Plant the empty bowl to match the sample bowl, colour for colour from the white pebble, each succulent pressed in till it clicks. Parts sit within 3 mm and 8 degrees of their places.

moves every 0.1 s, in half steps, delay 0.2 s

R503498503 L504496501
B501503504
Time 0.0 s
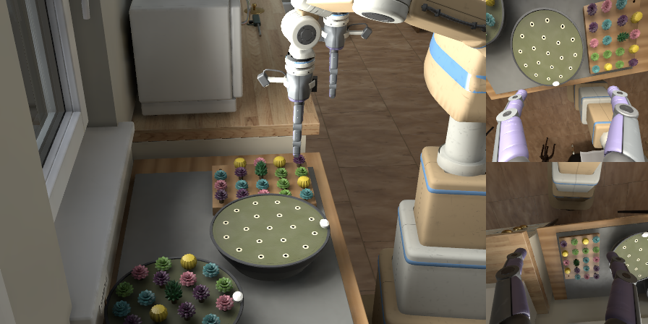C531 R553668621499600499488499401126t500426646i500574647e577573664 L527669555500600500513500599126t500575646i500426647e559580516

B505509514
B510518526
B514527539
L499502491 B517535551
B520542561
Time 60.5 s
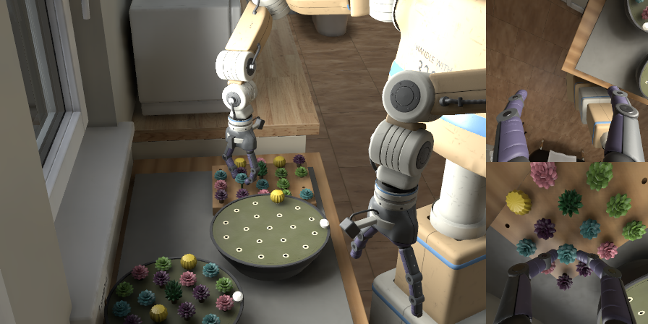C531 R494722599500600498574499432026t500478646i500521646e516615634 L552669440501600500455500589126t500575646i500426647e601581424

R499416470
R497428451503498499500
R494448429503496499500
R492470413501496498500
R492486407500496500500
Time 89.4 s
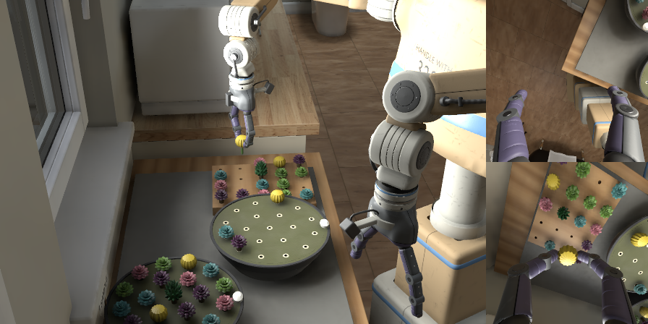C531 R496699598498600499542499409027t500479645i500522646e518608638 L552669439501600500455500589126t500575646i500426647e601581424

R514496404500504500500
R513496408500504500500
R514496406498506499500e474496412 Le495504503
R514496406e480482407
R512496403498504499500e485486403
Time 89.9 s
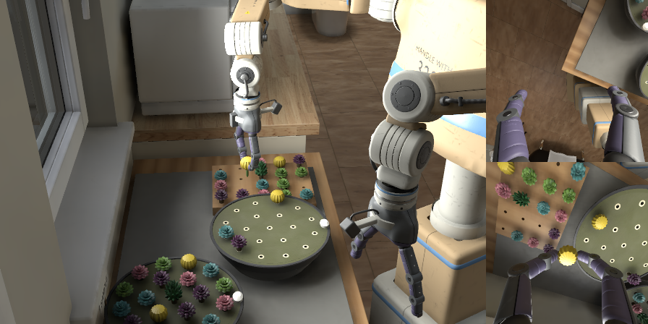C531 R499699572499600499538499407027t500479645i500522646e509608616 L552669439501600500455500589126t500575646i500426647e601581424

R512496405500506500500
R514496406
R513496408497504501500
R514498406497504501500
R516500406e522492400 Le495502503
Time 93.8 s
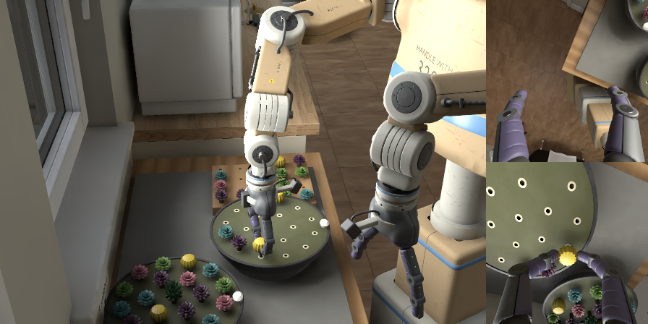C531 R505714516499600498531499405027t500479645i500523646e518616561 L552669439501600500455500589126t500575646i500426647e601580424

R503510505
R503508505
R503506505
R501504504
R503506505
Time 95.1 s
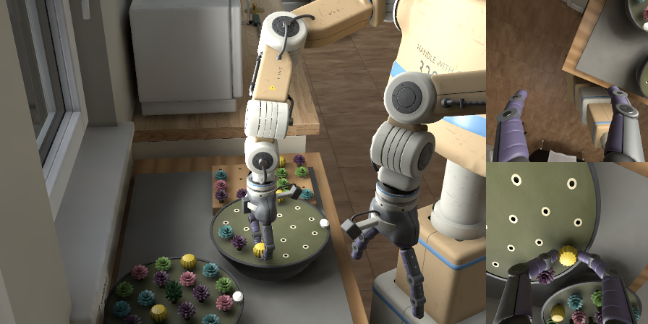C531 R506716516498600498531498405027t500479645i500523646e518619561 L552669439501600500455500589126t500575646i500426647e601581424

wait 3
Rt500512496i500480493
Rt500501500i500499500
Rt500498500i500502500
Rt500496500i500503500
Rt500493500i500504500
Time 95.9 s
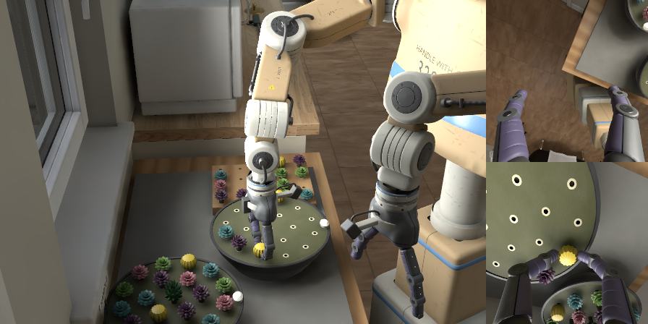C531 R506716517498600498531499405030t500478646i500525646e518618561 L552669439501600500455500589126t500575646i500426647e601580424

Ri500504500
hold
Rt500498500i500501500
hold
hold
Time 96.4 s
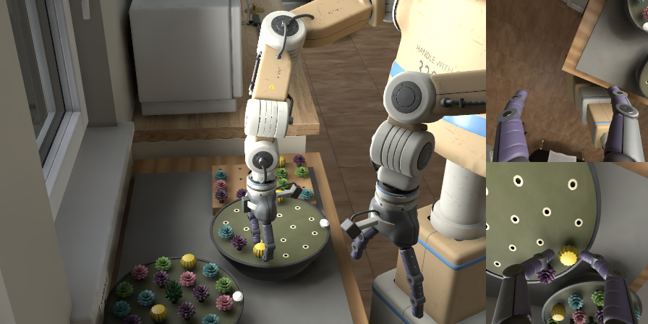C531 R506716517498600498531499405042t500471646i500530646e518618561 L552669439501600500455500589126t500575646i500426647e601580424

R501482503
R501466504
R503452509
R507446519500498500500
R512462546500492500500e476468543
R520482576501488498500e468478565
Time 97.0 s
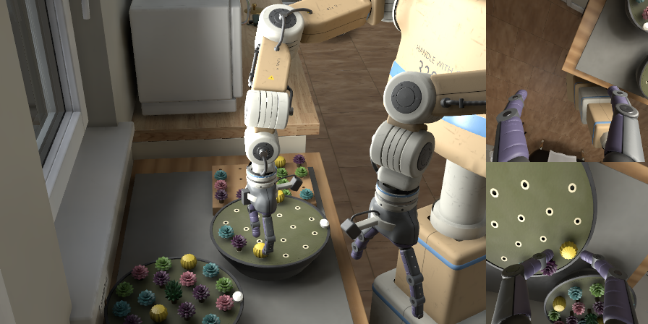C531 R506708518498600498531499405043t500470646i500530646e515612565 L552669439501600500455500589126t500575646i500426647e601580424

R523494591501486498500e470488579
R524498594501484498500
R525498592501482498500
R524498594501480498500
R522498593503478499500
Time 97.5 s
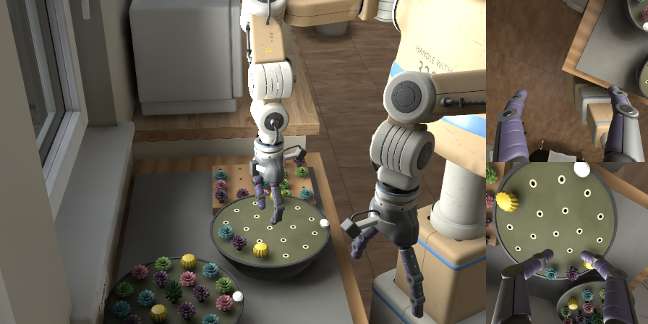C531 R511705539499600498543498410043t500470646i500530646e508608587 L552669439501600500455500589126t500575646i500426647e601581424

R522498595503478499500
R523498591501480498500
R525498592500480500500e508494578
R525498592502480501500
R524500590503482499500
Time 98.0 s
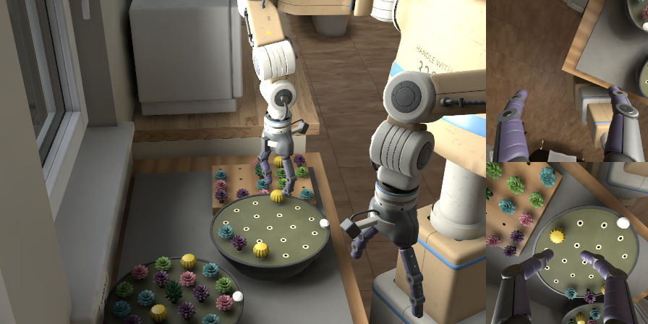C531 R516705564499600497560498420043t500470646i500530646e508607611 L552669439501600500455500589126t500575646i500426647e601580424

R521518585503482499500
R518538573500484500500
R512556546500490500500e518546542
R506566521500494500500e509552511
R503558505
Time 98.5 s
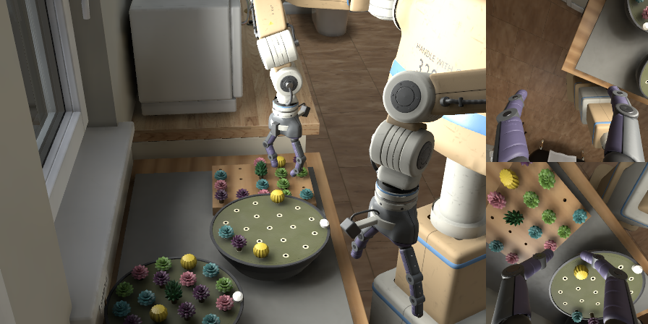C531 R521711586500600498572498431043t500470646i500530646e514613630 L552669439501600500455500589126t500575646i500426647e601581424

R503546499
R504536499
R504522501
R504510501
hold
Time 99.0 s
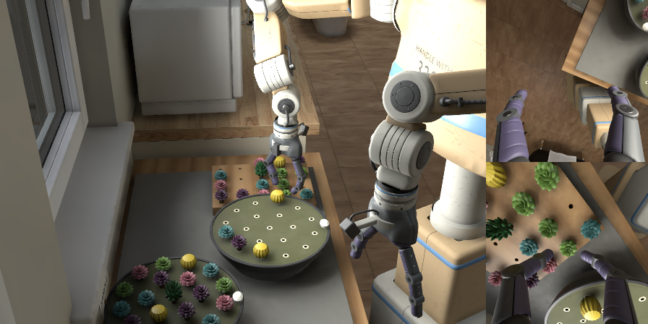C531 R522725588500600498573499432043t500470646i500530646e514621628 L552669439501600500455500589126t500575646i500426647e601581424

hold
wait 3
R501496496
hold
R503498497
hold
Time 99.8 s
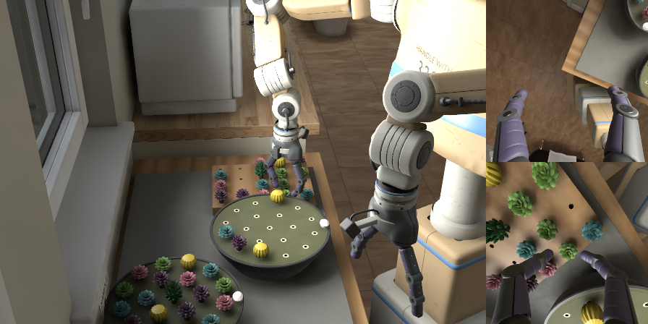C531 R521726587500600497573498432043t500470646i500530646e514621628 L552669439501600500455500589126t500575646i500426647e601581424

hold
R502502501
R504506501
R504508499
R503510499
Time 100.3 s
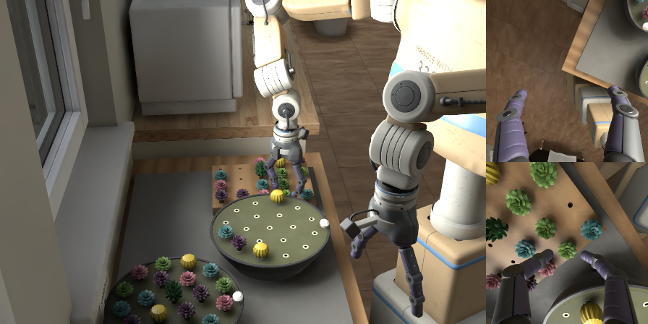C531 R522727587500600498573499432043t500470646i500530646e514622628 L552669439501600500455500589126t500575646i500426647e601581424

R502510501
R502508501
hold
hold
hold
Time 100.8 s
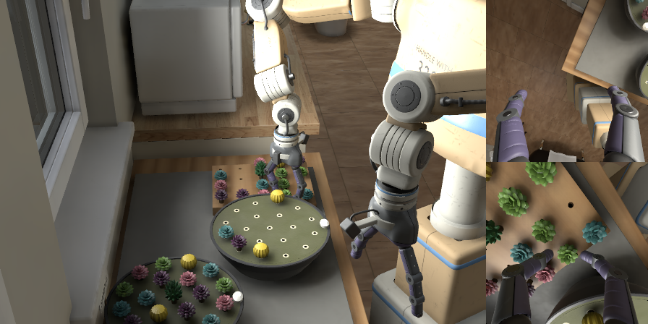C531 R522730587500600498573499432043t500470646i500530646e514624627 L552669439501600500455500589126t500575646i500426647e601581424

Rt500504500i500495500
hold
Rt500504500
Rt500504500i500496500
Rt500504500i500496500
Rt500504500i500496500
Ri500494499
Rt500512496i500480493
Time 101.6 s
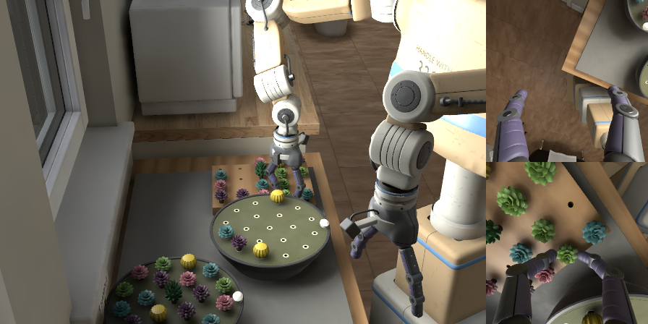C531 R522730587500600498573498432030t500477646i500523647e514624627 L552669439501600500455500589126t500575646i500426647e601581424

Rt500521491i500468485
Rt500525489i500465482
Rt500526489i500464482
Rt500525489
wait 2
R504486499
R504472499
R502456501
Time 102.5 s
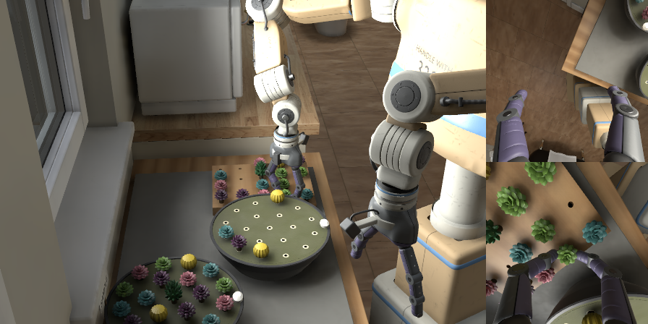C531 R522730587500600498573498432026t500478645i500521646e514623627 L552669439501600500455500589126t500575646i500426647e601581424

R503444499
R503430497
R501418492e494452498
R500418473e485448476 Le497500503
R500420454
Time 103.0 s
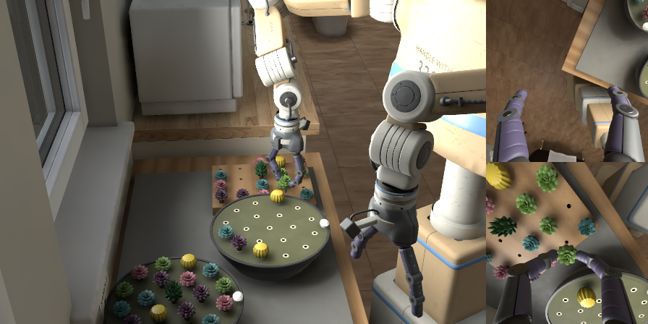C531 R522715587499600497573498432026t500478645i500521646e514614630 L552669439501600500455500589126t500575646i500426647e601581424

R498440428503498499500
R497470413
R495484404
R497494405
R498496401
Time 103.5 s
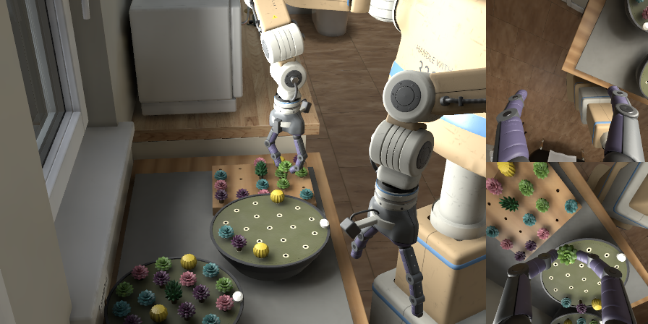C531 R520700570500600498574499433026t500478645i500521646e508606610 L552669439501600500455500589126t500575646i500426647e601580424

R498496401
R497498405
R496498402e513500408
R496496402e519498409
R497496406e523502415
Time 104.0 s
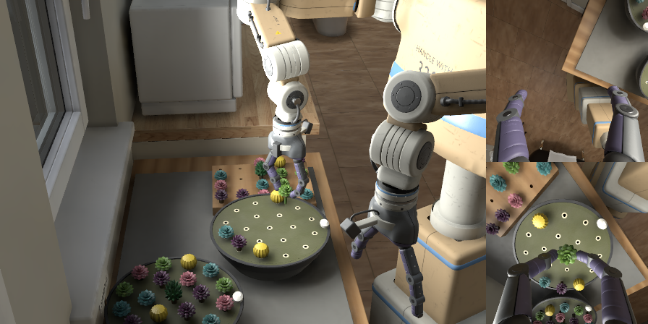C531 R519700542500600499574499433026t500478645i500521646e509606584 L552669439501600500455500589126t500575646i500426647e601581424

R497500413e526506420
R499506426
R500520454
R500532479
R499532496
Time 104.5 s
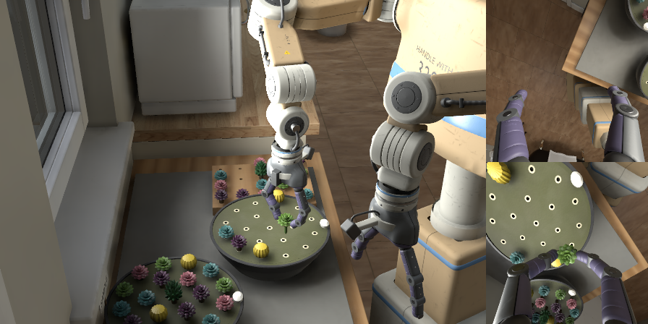C531 R518701518501600499574499433026t500479645i500521646e516609564 L552669439501600500455500589126t500575646i500426647e601580424

R499522502
R501510504
hold
hold
hold
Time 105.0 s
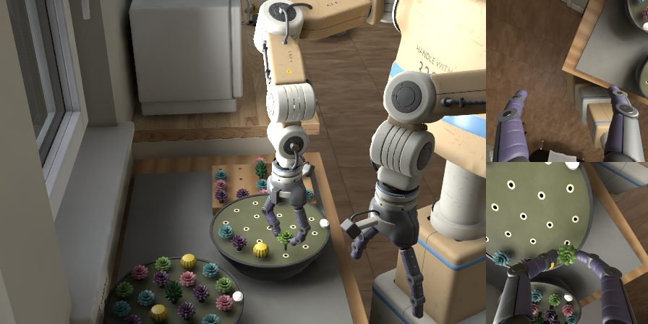C531 R518708516500600498574499433026t500479645i500521646e517613562 L552669439501600500455500589126t500575646i500426647e601580424

hold
hold
R503496505
R502498507
R501498504
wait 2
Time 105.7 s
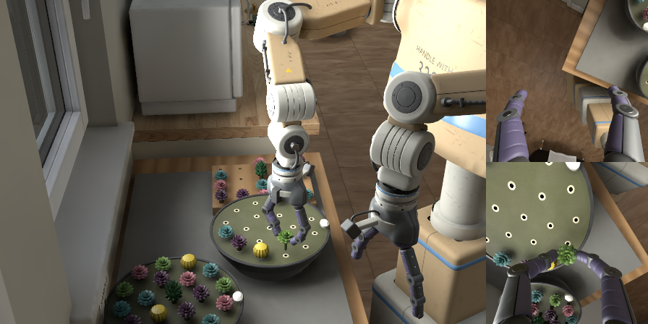C531 R518708517500600498574499433026t500479645i500521646e516612563 L552669439501600500455500589126t500575646i500426647e601580424

R501500503
R502502501
R504506501
R503508503
R501510503
R501512503
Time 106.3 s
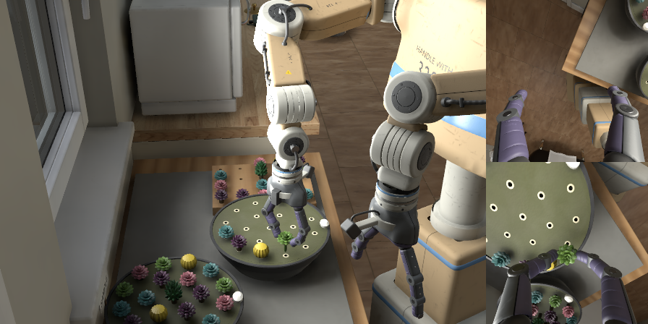C531 R518710517500600498574499433026t500479645i500521646e517614562 L552669439501600500455500589126t500575646i500426647e601580424

R501512504
R501510504
hold
hold
hold
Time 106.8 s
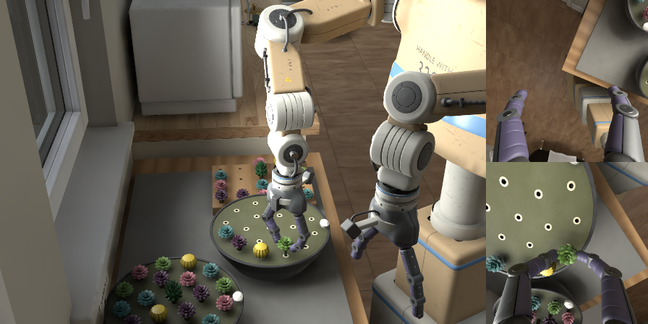C531 R518713517500600498574499433026t500479645i500521646e517616562 L552669439501600500455500589126t500575646i500426647e601580424

R503502503
R503508503
R502510501
R502510501
R503512503
R503514503
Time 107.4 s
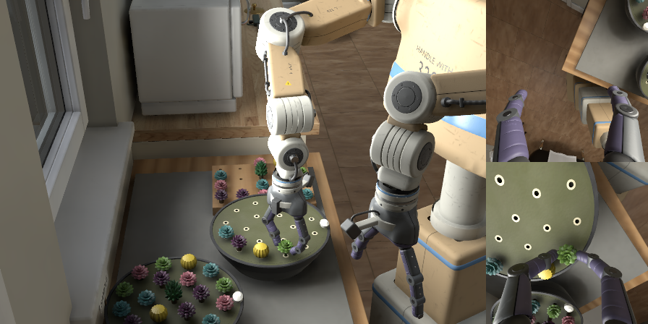C531 R518716516500600498574499433026t500479645i500521646e518618561 L552669439501600500455500589126t500575646i500426647e601580424

R501510503
R501508503
R501510503
hold
hold
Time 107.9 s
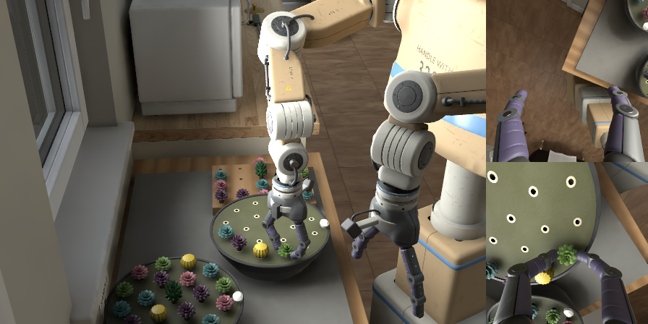C531 R518717517500600498574499433026t500479645i500521646e518619561 L553669439500600500455500589126t500575646i500426647e601580424

hold
hold
R501508503
R501504503
R501502503
R501500503
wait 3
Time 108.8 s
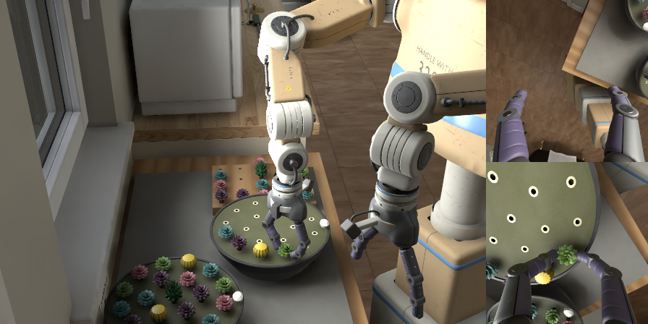C531 R518717517500600498574499433026t500479645i500521646e518619561 L552669439501600500455500589126t500575646i500426647e601580424

R501498503
R501496503
hold
R501496503
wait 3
Rt500513495i500481493
Rt500500499i500499500
Rt500498500i500502500
Rt500496500i500504500
Rt500494500i500506500
Rt500494501i500506500
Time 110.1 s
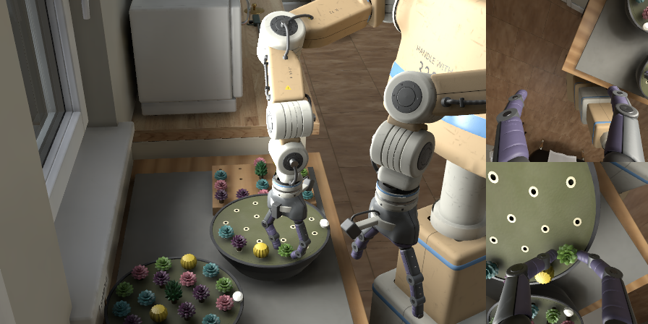C531 R518717517500600498574499433031t500476645i500524646e518619561 L552669439501600500455500589126t500575646i500426647e601580424

Ri500504500
hold
hold
hold
R503482503
R503464503
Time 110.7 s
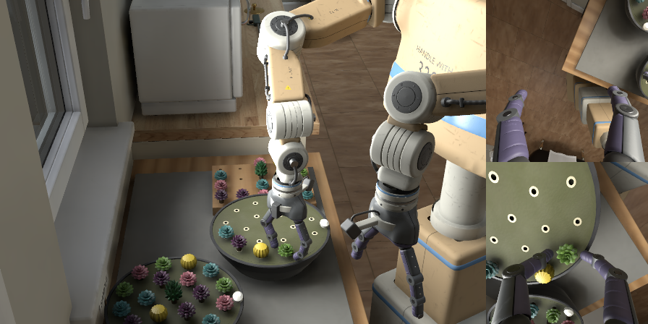C531 R518717517500600498574499433043t500470646i500530646e518619561 L552669439501600500455500589126t500575646i500426647e601580424

R502448507
R501442517e488458517
R502460547
R502478578
R503492594
